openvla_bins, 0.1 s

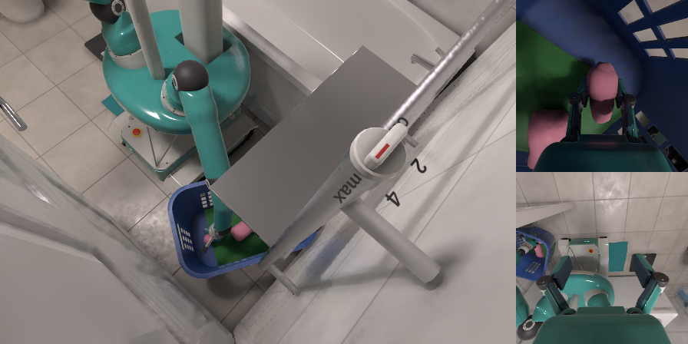R -802 -262 871, -9 37 93, -73 -66 19, 96. L -219 294 1515, -33 31 89, -79 -61 -8, 40. Camera 1591, 9 -37 -93

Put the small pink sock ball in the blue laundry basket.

128 128 128 128 128 128 255 128 131 135 126 129 125 82
